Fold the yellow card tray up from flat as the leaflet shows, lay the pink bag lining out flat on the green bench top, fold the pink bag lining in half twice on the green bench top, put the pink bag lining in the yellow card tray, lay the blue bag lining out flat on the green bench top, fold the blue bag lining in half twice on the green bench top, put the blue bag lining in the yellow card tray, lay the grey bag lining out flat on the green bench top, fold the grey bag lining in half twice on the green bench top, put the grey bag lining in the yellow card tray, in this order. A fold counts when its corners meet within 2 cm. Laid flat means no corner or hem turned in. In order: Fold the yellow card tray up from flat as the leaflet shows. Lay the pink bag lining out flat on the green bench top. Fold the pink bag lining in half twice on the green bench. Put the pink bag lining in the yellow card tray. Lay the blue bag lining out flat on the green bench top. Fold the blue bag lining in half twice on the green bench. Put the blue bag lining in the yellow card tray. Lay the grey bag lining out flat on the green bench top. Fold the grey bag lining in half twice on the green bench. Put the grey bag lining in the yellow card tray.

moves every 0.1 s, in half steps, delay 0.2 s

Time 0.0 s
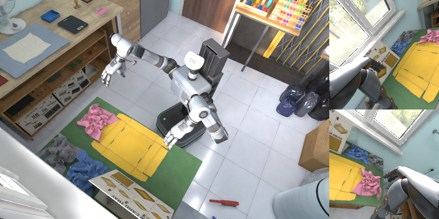C558 R444740449500600501418501443096t517487622i529606624m506607625r482607621e472751529 L532739358500600501582499558096t517513622i529394623m506393625r482393621e602765376

hold
R500498500 L500498500
R500492500e500492500 L500492500e500492500
R500484500e500484500 L500484500e500484500
R501476502e500476500 L501476502e502476499
R501470502e498470501 L501470502e502470499
R500462500e498460501 L500462500e502462499
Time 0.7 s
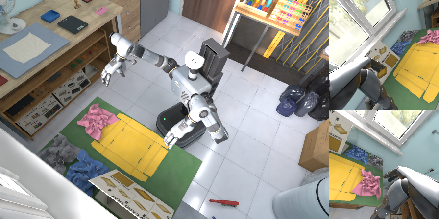C558 R444737449500600501418501443096t517487622i529606624m506607625r482607621e472748528 L532737358500600501582499558096t517513622i529394623m506393625r482393621e602762376

R500456500e500454500 L500454500e500456500
R500448500e503452496 L500450500e496452502
R500444500e504450494 L500446500e492450502
R502448499e503452496 L500448500e494452501
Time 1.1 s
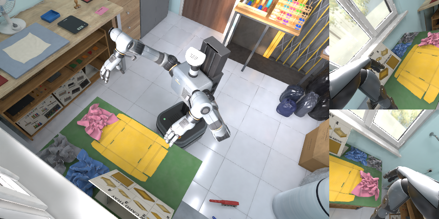C558 R444728449500600501418501443096t517487622i529606624m506607625r482607621e472739528 L532728358500600501582499558096t517513622i529394623m506393625r482393621e601753376

R500454500e502454499 L500452500e498454501
R501458502e500458500 L500456500e500458500
R501456502e500458500 L501456502e500458500
R500460500e499458503 L501460502e502460499
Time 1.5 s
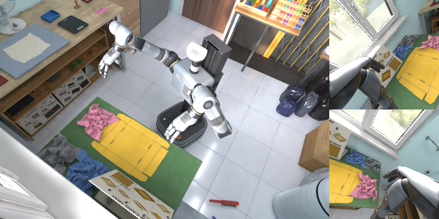C558 R444718449500600501418501443096t517487622i529606624m506607625r482607621e472729528 L532717358500600501582499558096t517513622i529394623m506393625r482393621e600743376

R500460500e501458502 L500460500e502458499
R500460500e500460500 L500460500e502460499
R500460500e500460500 L500460500e502460499
R500458500e500458500 L500458500e500458500
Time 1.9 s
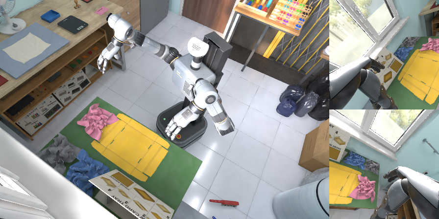C558 R444709449500600501418501443096t517487622i529606624m506607625r482607621e472720528 L532708358501600501582499558096t517513622i529394623m506393625r482393621e600734376

R500458500e500458500 L502458499e500458500
R500458500e500460500 L500458500e500460500
R500460500e498460501 L500460500e502460499
R501458502e498458501 L500458500e500458500
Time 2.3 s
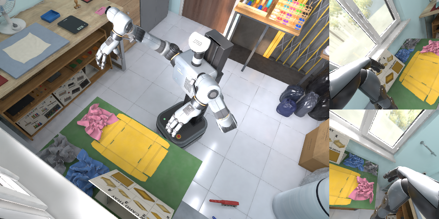C558 R444700449500600501418501443096t517487622i529606624m506607625r482607621e472711528 L532699358500600501582499558096t517513622i529394623m506393625r482393621e600725376

R501454502e500456500 L501454502e500456500
R500456500e500456500 L501456502e500456500
R500456500e500456500 L500456500e502456499
R500458500e501456502 L500458500e502456499
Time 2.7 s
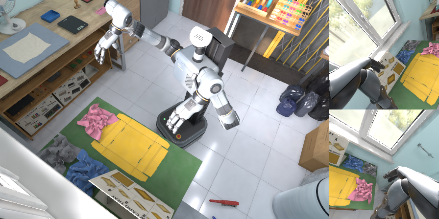C558 R444690449500600501418501443096t517487622i529606624m506607625r482607621e472701528 L532690358500600501582499558096t517513622i529394623m506393625r482393621e600716376

R500456500e500456500 L500456500e500456500
R500454500e502456499 L500454500e498456501
R500458500e500458500 L500458500e500458500
R501458502e500460500 L501458502e500458500
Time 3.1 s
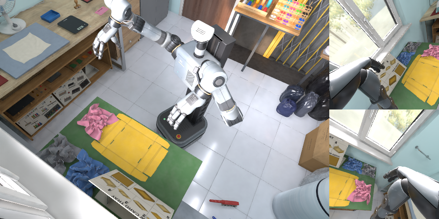C558 R444681449500600501418501443096t517487622i529606624m506607625r482607621e472692528 L532680358500600501582499558096t517513622i529394623m506393625r482393621e600706376

R501458502e498460501 L500458500e500458500
R500458500e500458500 L500456500e500458500
R500460500e500458500 L500458500e502458499
R500458500e500458500 L501458502e500458500
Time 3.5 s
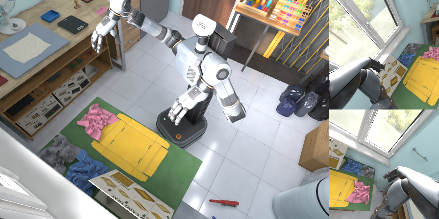C558 R444671449500600501418501443096t517487622i529606624m506607625r482607621e472683528 L532670358500600501582499558096t517513622i529394623m506393625r482393621e600697376

R500458500e500458500 L501460502e502460499
R500460500e499458503 L500460500e502460499
R500466500e495462504 L500466500e506462499
R500474500e495470504 L500474500e508468498
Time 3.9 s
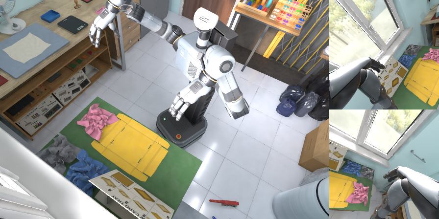C558 R444663449500600501418501443096t517487622i529606624m506607625r482607621e472674528 L532662358501600501582499558096t517513622i529394623m506393625r482393621e601688376

R500480500e497478504 L500480500e506478499
R500488500 L500488500
hold
R500498500
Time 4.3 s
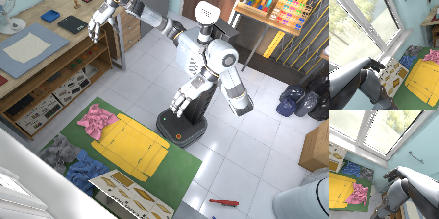C558 R444658449500600501418501443096t517487622i529606624m506607625r482607621e472669529 L532657358500600501582499558096t517513622i529394623m506393625r482393621e602683376

hold
hold
hold
B500500503
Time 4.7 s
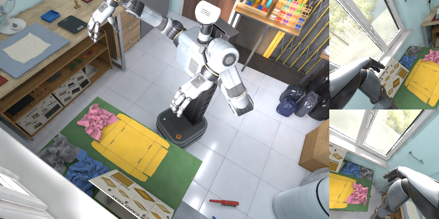C558 R444658449500600501418501443096t517487622i529606624m506607625r482607621e472669529 L532657358500600501582499558096t517513622i529394623m506393625r482393621e602684376

B500500510
B500500521
L504500498 B500500531
R505498496 B500500539
B500500546
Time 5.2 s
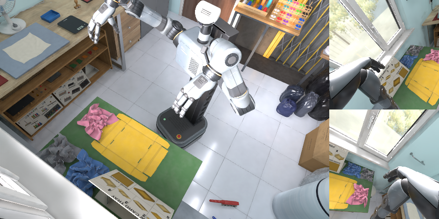C558 R446658444501600500420501440096t517487622i529606624m506607625r482607621e470669523 L537657357501600500579499561096t517513622i529394623m506393625r482393621e608683377

L504500498 B500500553
B500500560
L503498501 B500500566
R502500499 B500500571
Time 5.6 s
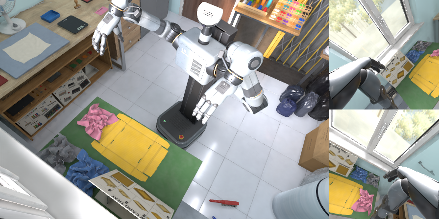C558 R456658425500600501430501429096t517487622i529606624m506607625r482607621e469669505 L559657351500600501570499572096t517513622i529394623m506393625r482393621e627684382

B500500576
R504498498 B500500579
R503498501 B500500583
B500500585
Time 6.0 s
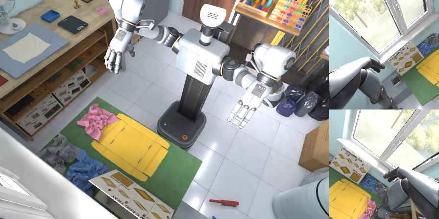C558 R475658399500600501446501416096t517487622i529606624m506607625r482607621e471669480 L591657349500600501553499585096t517513622i529394623m506393625r482393621e652684395

B500500585
L503500501 B500500584
B500500582
B500500580
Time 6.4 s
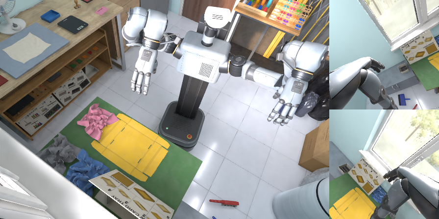C558 R504658376500600501469501405096t517487622i529606623m506607625r482607621e480669453 L629657356500600501531499595096t517513622i529394623m506393625r482393621e676684415

B500500577
B500500572
L496498502 B500500568
B500500561
